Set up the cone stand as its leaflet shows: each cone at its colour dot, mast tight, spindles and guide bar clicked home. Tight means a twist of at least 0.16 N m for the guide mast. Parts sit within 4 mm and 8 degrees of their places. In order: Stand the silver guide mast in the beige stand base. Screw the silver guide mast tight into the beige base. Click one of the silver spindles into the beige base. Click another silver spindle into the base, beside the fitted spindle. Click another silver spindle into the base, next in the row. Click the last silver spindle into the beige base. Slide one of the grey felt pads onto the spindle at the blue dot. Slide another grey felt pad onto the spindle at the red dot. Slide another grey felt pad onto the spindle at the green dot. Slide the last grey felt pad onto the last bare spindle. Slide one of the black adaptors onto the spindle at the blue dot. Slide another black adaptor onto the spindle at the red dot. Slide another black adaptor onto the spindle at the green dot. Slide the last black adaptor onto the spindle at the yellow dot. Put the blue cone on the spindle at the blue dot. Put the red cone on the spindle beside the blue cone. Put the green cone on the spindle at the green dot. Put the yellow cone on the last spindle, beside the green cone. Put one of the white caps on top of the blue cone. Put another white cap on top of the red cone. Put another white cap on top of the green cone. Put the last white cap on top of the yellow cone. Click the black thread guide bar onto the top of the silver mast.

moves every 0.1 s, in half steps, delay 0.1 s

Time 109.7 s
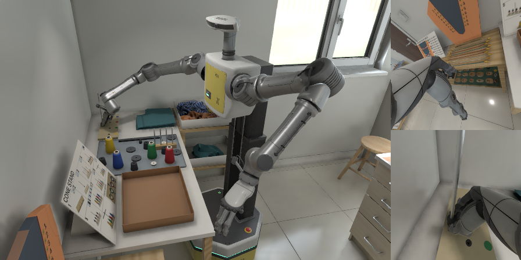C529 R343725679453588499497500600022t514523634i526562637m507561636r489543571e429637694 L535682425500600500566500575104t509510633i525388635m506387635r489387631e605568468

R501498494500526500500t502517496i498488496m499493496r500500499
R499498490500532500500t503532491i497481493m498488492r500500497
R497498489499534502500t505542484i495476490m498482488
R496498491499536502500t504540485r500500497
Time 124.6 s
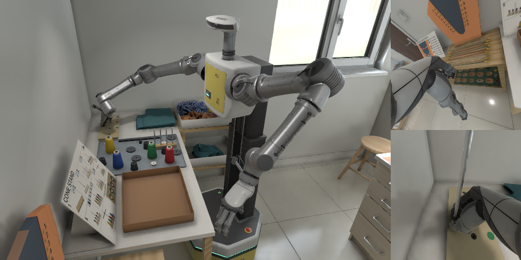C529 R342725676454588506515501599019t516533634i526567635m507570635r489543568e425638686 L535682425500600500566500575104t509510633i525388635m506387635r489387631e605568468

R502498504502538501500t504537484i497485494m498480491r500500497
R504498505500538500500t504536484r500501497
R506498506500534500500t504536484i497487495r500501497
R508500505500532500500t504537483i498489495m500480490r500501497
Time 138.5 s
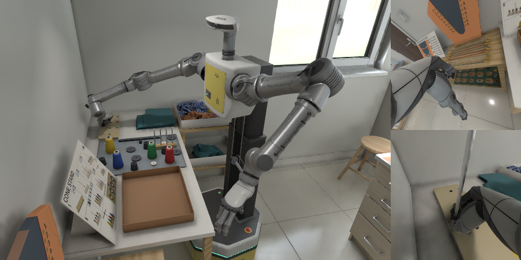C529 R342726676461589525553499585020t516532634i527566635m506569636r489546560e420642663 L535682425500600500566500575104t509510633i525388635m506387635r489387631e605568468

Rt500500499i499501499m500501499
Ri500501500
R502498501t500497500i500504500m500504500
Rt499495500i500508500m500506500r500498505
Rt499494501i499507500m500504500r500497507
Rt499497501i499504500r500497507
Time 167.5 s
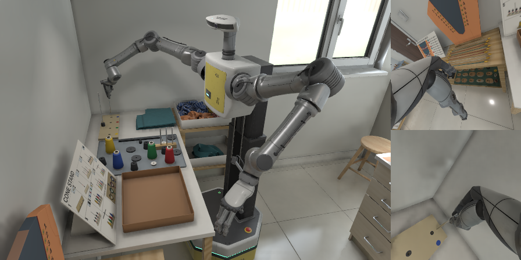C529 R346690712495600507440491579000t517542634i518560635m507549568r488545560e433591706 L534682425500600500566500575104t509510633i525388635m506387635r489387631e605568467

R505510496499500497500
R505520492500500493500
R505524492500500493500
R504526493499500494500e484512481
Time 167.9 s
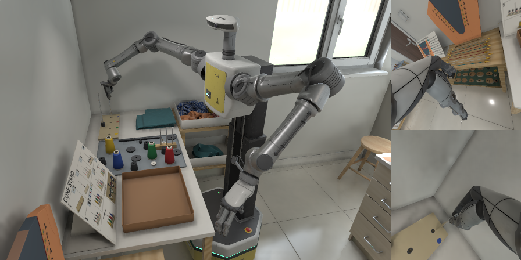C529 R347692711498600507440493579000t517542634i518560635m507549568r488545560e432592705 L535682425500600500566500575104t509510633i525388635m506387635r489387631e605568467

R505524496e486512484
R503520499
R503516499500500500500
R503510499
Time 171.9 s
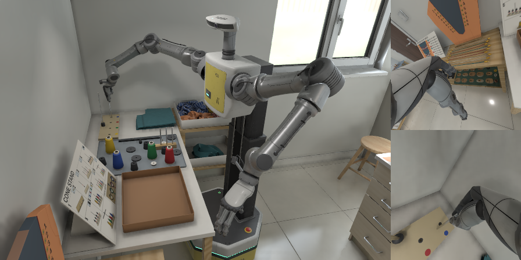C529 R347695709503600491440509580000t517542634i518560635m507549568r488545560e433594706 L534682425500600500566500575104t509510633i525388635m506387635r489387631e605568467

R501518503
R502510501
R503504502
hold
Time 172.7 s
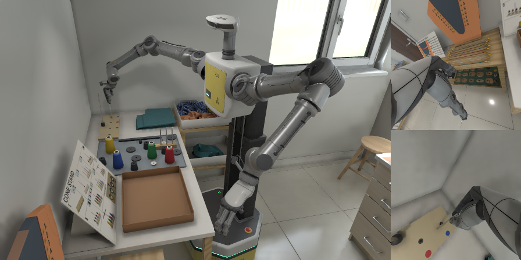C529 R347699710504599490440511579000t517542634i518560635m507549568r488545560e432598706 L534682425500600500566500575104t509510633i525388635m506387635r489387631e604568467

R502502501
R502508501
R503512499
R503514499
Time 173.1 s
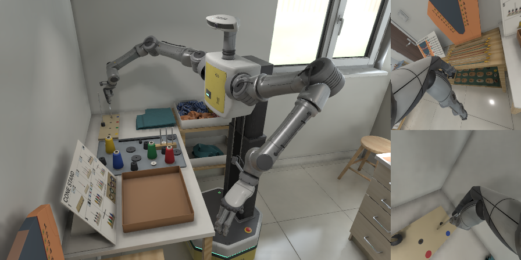C529 R346699710503599490440510579000t517542634i518560635m507549568r488545560e432598706 L535682425500600500566500575104t509510633i525388635m506387635r489387631e604568467

R503514499
R502508501
R503504502
hold
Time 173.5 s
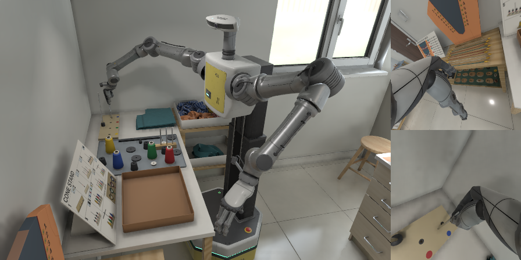C529 R346701710503599490440510579000t518545633i518557635m507549568r488545560e432599705 L534682425500600500566500575104t509510633i525388635m506387635r489387631e604568467

Rt499498501i499501501m500498512r501498511
Rt500504499i501496499m500498510r501499509
Rt501510497i502489496m500500505r501500504
Rt501513495i502486494m500500497r500500497
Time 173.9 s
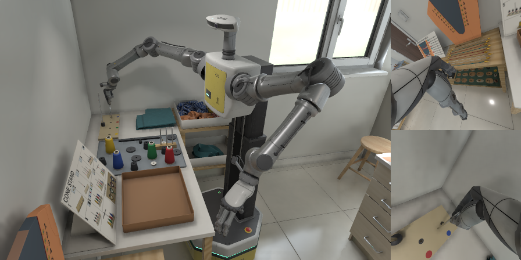C529 R347701710503599490440510579000t517544634i518558635m507546577r489543568e432599706 L535682425500600500566500575104t509510633i525388635m506387635r489387631e604568467

Rt501514495i502486494r500500497
Rt501514495m500500497r500500497
Rt501514495m500500497r500501497
Rt501514495m500500497
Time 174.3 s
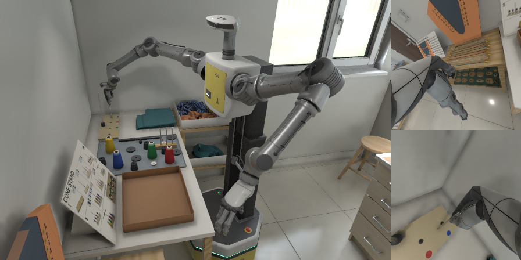C529 R347701710504599490440510579000t517544634i518558635m507547573r489544565e432599706 L535682425500600500566500575104t509510633i525388635m506387635r489387631e604568467

R502504501t501514495m500500497r500501497
R502506501t501515495m500500497
Rt501515495m500501498r500501498
Rt501515495m500501498r500501499
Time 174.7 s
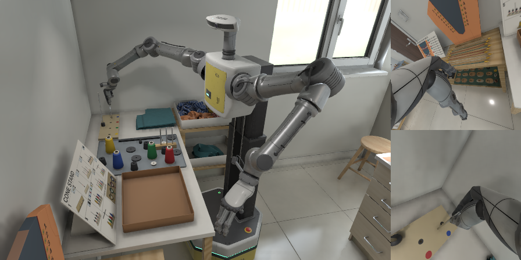C529 R347701710503599490440510579000t517543634i518560636m507547569r489545561e432600705 L535682425500600500566500575104t509510633i525388635m506387635r489387631e604568467

Rt502515494
Rt502515494m500501499r500501499
R503504499t502515494
R503498499502500501500t502515495
R503490499506500501500t502515495
R504492498510500504500t502515495
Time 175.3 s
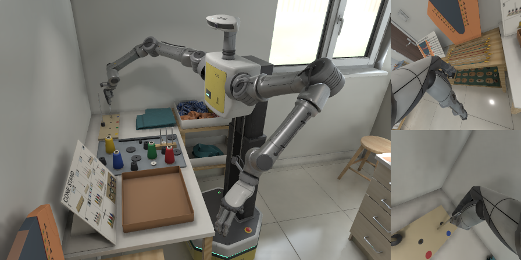C529 R347701710503600491440509579000t517542634i518560636m507549568r489547560e432599706 L535682425500600500566500575104t509510633i525388635m506387635r489387631e604568467

R504494498513500506500t502516494
R504496498515500507500t502516494
R502498497517500506500t502516494e484490473
R504498498517500506500t502516494
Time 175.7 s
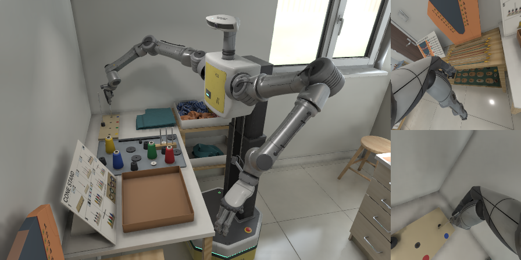C529 R347700710499600501440499580000t517542634i518560636m507549568r489547560e431597704 L535682425500600500566500575104t509510633i525388635m506387635r489387631e605568467

R502498497513500506500t502516494
R503498499508500503500t502516494
Rt502516494
R502498501t502516494
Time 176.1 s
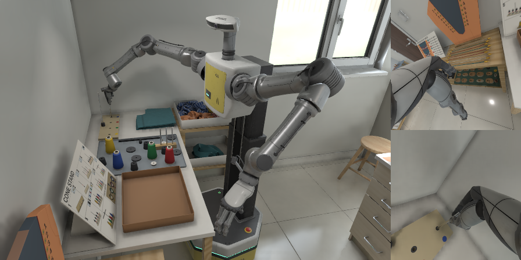C529 R347700710496600509440490579000t517542634i518560636m507549568r489547560e429595700 L534682425500600500566500575104t509510633i525388635m506387635r489387631e605568468

Rt502516494
Rt502516494
Rt502516494
Rt502516494
Rt502516494
Rt502516494
R503498502501500503500t502516494
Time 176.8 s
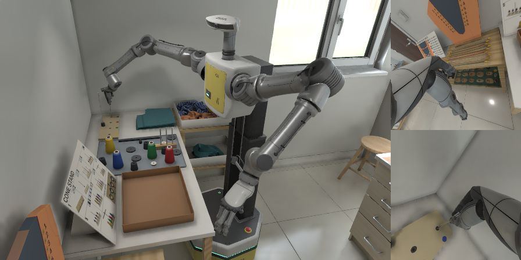C529 R347700710496600509440490579000t517542634i518560636m507549568r489547560e428595700 L535682425500600500566500575104t509510633i525388635m506387635r489387631e605568468

R503500502t502516494
R502504501t502516494
R502506501t502516494
Rt502515494
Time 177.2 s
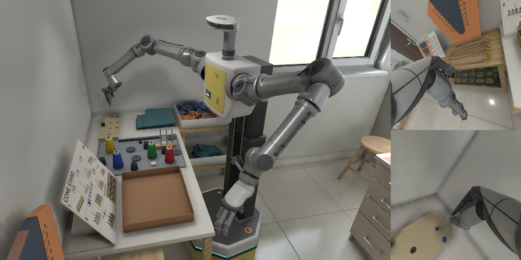C529 R347701710495599509440489579000t517543634i518560636m507549568r489547560e428595700 L535682425500600500566500575104t509510633i525388635m506387635r489387631e605568468

R502504501t502515494
Rt502515495
Rt502515495
R503502502t502515495
R503494499t502516495
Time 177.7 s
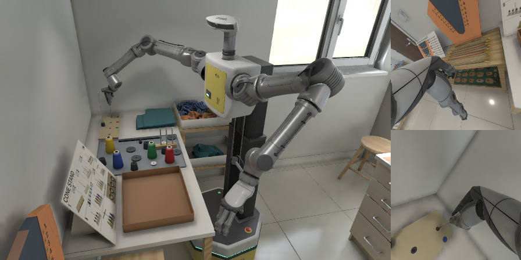C529 R347701710495599509440489579000t517542634i518560636m507549568r489547560e428596700 L535682425500600500566500575104t509510633i525388635m506387635r489387631e605568467

R502486497t502516494
R503480492t502516494
R504478490t502516494
R504486493t502516494
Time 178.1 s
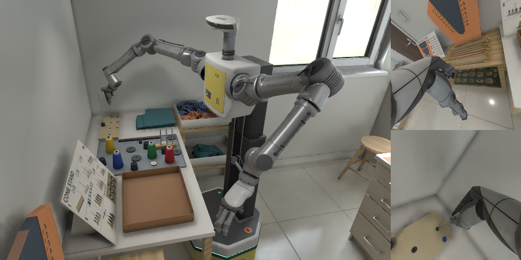C529 R347699709495599509440489579000t517542634i518560636m507549568r489547560e429594700 L534682425500600500566500575104t509510633i525388635m506387635r489387631e605568467

Rt502516494
Rt502516494
Rt502516494
Rt502516494
Rt502516494
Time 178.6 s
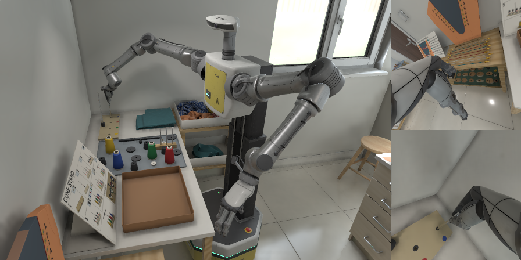C529 R347697708495599509440489579000t517542634i518560636m507549568r489547560e429593701 L535682425500600500566500575104t509510633i525388635m506387635r489387631e605568468

Rt502516494
Rt502516494
Rt502516494
R501502506t502516494
R502508508t502516494
R500512507497500501500t502516494
R500512504t502516494
R502510501t502516494
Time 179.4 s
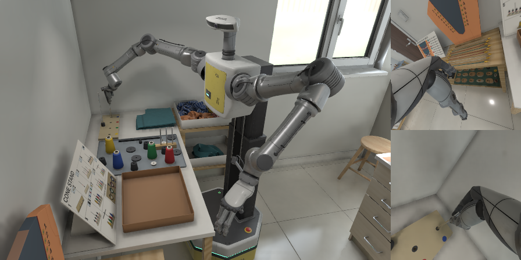C529 R347699709495599509440490579000t517542634i518560636m507549568r489547560e429594701 L535682425500600500566500575104t509510633i525388635m506387635r489387631e605568468

R503508499t502516494
Rt502516494
R503500502t502516494
Rt502516494
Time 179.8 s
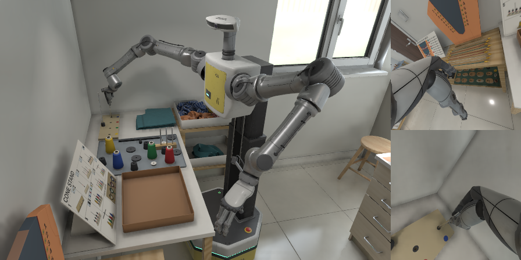C529 R347701709495600508440490579000t517542634i518560636m507549568r489547560e428596700 L534682425500600500566500575104t509510633i525388635m506387635r489387631e605568468

Rt502516494
Rt502516494
R500504500t502516494
R501508498t502516494
R503510499t502516494
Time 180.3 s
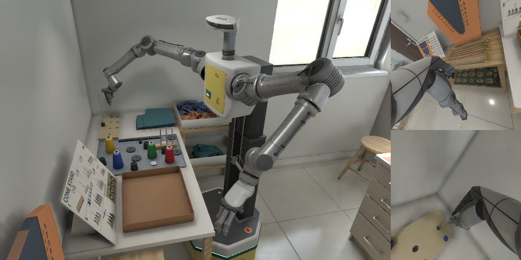C529 R347702709495600508440490579000t517542634i518560636m507549568r489547560e428596700 L535682425500600500566500575104t509510633i525388635m506387635r489387631e605568468

R502508501t502516494
R502504501t502516494
Rt501512495
Rt501512495
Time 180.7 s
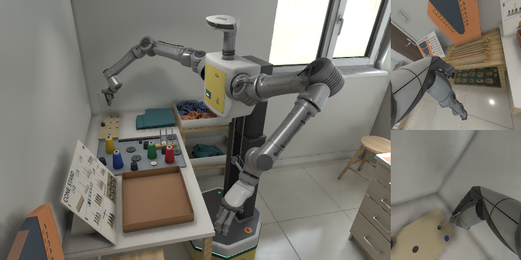C529 R347704710494599508440490579000t518544634i518561636m507549568r489547560e428597699 L535682425500600500566500575104t509510633i525388635m506387635r489387631e604568468

Rt501512495
Rt501509497i502486495
Rt500503499i500495499
Rt500499500i500501500
R502498497
R503492499t500499500i501500499
R503468499t500499500i500500499
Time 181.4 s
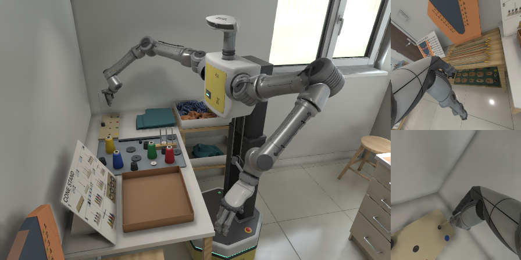C529 R347704709495600508440490579000t517543633i517564637m507549568r489547560e428597699 L535682425500600500566500575104t509510633i525388635m506387635r489387631e605568467

R503440499t500497500i500502499
R507414497t499493500i499505499m500499503r500499503
R516406489t498490500i498508499m500498505r500499505
R539430468t499491501i499506500m500499508r500499507e526450519
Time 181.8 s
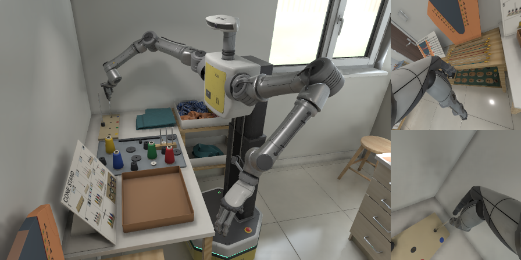C529 R347692709494599508440490579001t517540633i517566635m507548568r489546560e432590703 L534682425500600500566500575104t509510633i525388635m506387635r489387631e605568468

R563462445501502498500t499494501i500502501m500500505r500499506
R575486433m500500503r500499505
R577498430i500498500m500500502r500498504
R579502429498502499500m499500502
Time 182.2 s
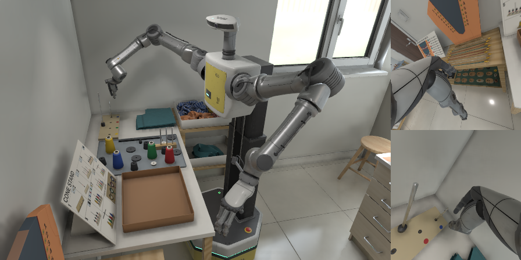C529 R361682696494599509441489580012t515531634i517571636m507547576r489544569e437581708 L535682425500600500566500575104t509510633i525388635m506387635r489387631e604568467

R580504428m499500502
R579504429499502497500m500500502r500500501
R579504429499502497500m500500502e484492476
R580504428499502497500m500500503e479492470
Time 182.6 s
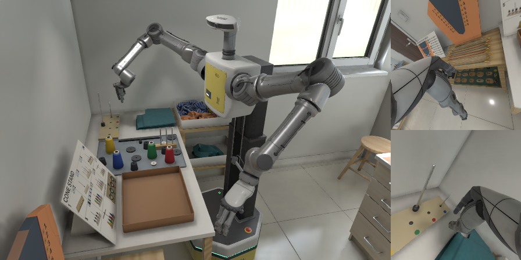C529 R378682681494599508442490581012t515531634i517571636m507547578r489543571e438579708 L535682425500600500566500575104t509510633i525388635m506387635r489387631e604568467

R580504428e475496465
R582504429499502497500
R581504430
R581504430499504497500
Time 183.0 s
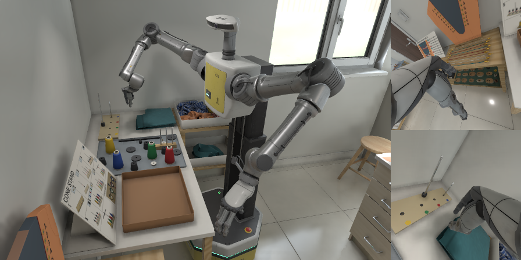C529 R395683664494600508443490581012t515531634i517571636m507547580r489543571e434578701 L535682425500600500566500575104t509510633i525388635m506387635r489387631e604568467

R579506429
R579506429e457510426
R579504429e457512417
R579504429498502499500e459520411
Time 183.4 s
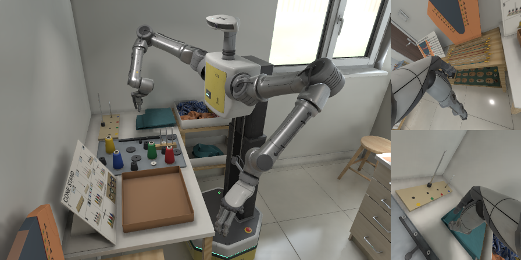C529 R413684649494600508444490582012t515531634i517571636m507547580r489543571e425579688 L535682425500600500566500575104t509510633i525388635m506387635r489387631e605568467

R581504430
R581504430499502497500
R581506430499502497500
R580506428
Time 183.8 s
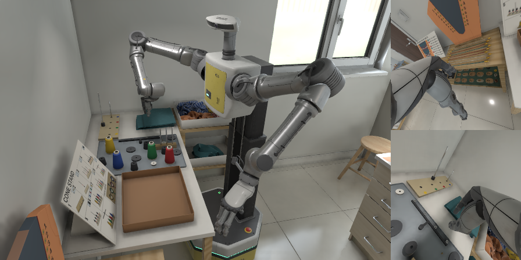C529 R430684633494600508445491583012t515531634i517571636m507547580r489543571e417584668 L535682425500600500566500575104t509510633i525388635m506387635r489387631e605568467

R579506429498502499500e485534377
R575506436e498510367
R568506444499502497500e507512382
R548516461e506528426
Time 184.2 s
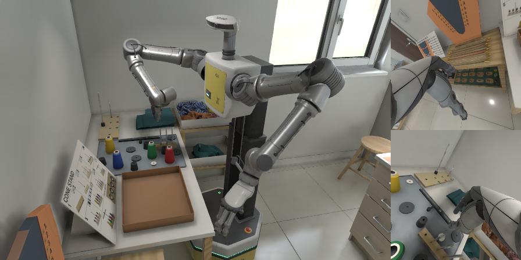C529 R446685618494600507446491583012t515531634i517571636m507547580r489543571e414590641 L535682425500600500566500575104t509510633i525388635m506387635r489387631e605568467

R526526481e504534460
R510520495e502522482
Re501506494
hold
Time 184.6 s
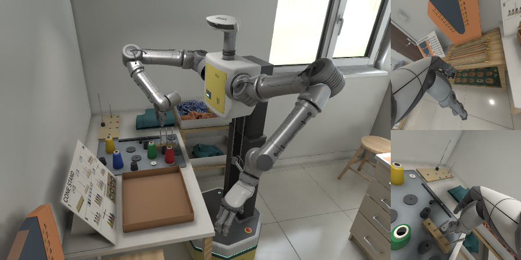C529 R451689614495600508446491584012t515531634i517571636m507547580r489543571e414596630 L534682425500600500566500575104t509510633i525388635m506387635r489387631e605568468

R503500502
hold
hold
hold
hold
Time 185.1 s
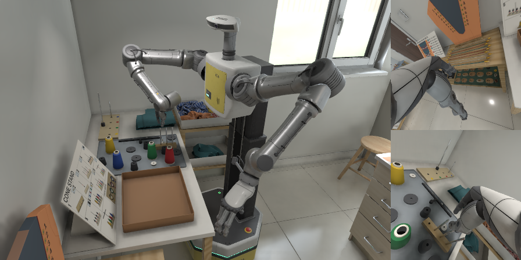C529 R451689613495600507446491584012t515531634i517571636m507547580r489543571e415596630 L535682425500600500566500575104t509510633i525388635m506387635r489387631e605568468

hold
R500500504
hold
hold
hold
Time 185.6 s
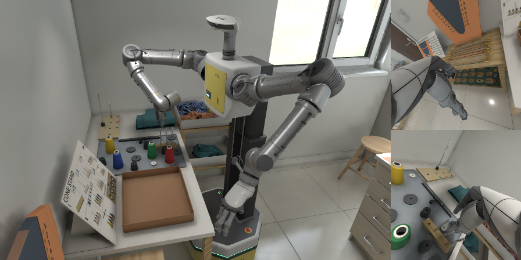C529 R451690614495600507446491584012t515531634i517571636m507547580r489543571e414596630 L535682425500600500566500575104t509510633i525388635m506387635r489387631e605568468

R498528503
R497554505
R499558506
R501546503
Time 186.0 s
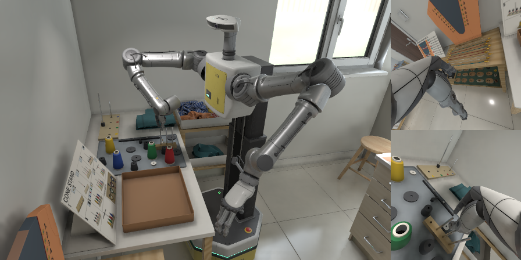C529 R450697614495600508446491584012t515531634i517571636m507547580r489543571e414601629 L535682425500600500566500575104t509510633i525388635m506387635r489387631e605568468

R502524501
R502506504
hold
R501500503
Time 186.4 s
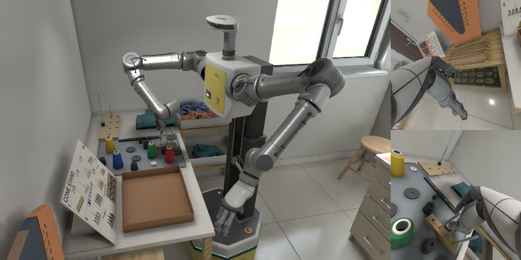C529 R450702614495600507446491584012t515531634i517571636m507547580r489543571e414606628 L535682425500600500566500575104t509510633i525388635m506387635r489387631e605568468

Rt501502500i500498500
Rt501506500i500495500
Ri500495500
Rt501505500i500494500
Rt501505500i501494500
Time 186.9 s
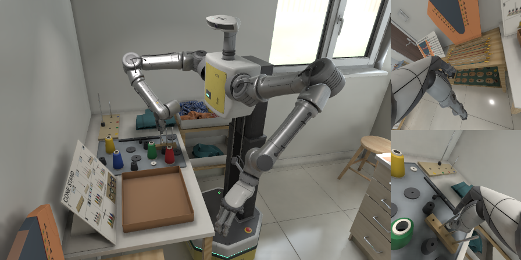C529 R450702614495600507446491584005t516535634i517567636m507547580r489543571e414606629 L535682425500600500566500575104t509510633i525388635m506387635r489387631e605568468

Rt501505500i501494500
Rt501504500i501494500
Rt501505500i501494500
Rt500503499i500496499m500500499
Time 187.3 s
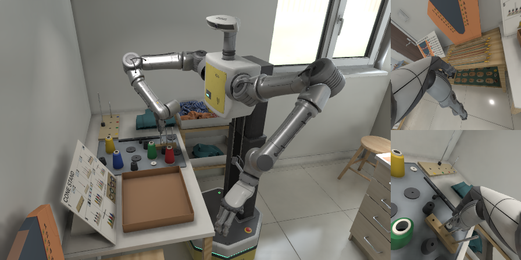C529 R450702614495600507446491584000t517540635i517561636m507547580r489543571e414606628 L535682425500600500566500575104t509510633i525388635m506387635r489387631e605568468

Rt501508497i501492496m500500497r500500497
Rt501510496i502489495m500500496
Rt501512496i502492496r500500497
Rt501513496i502488496m500500497r500500497
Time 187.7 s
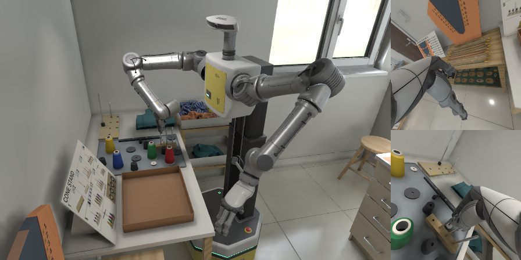C529 R450702614495600507446491584000t517540634i518559636m507547578r489543569e414606629 L535682425500600500566500575104t509510633i525388635m506387635r489387631e605568468

Rt501512497m500500497r500500497
Rt501512497m500500497r500500497
R501494503t501512497m500500497r500500497
R501476503
